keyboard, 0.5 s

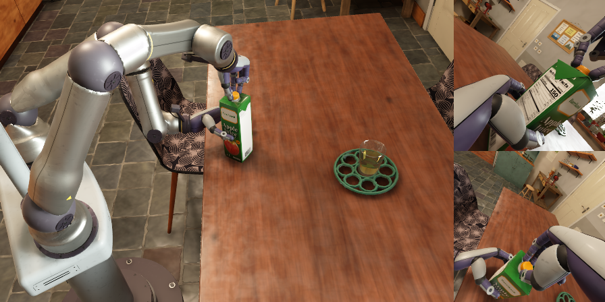R -39 703 954, 0 100 -1, 40 1 92, 17, tips 18 34 137, 24 67 138, 5 68 137, -11 28 71. L -37 844 957, 81 17 -56, -57 1 -82, 62, tips 17 -9 137, 26 -88 138, 5 -88 138, -15 -88 134. Camera 1697, -6 70 71, 100 8 0

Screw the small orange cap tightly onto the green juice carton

R> d1 w2 e29 x15 L> w1 x15 thumb -1 0 -1
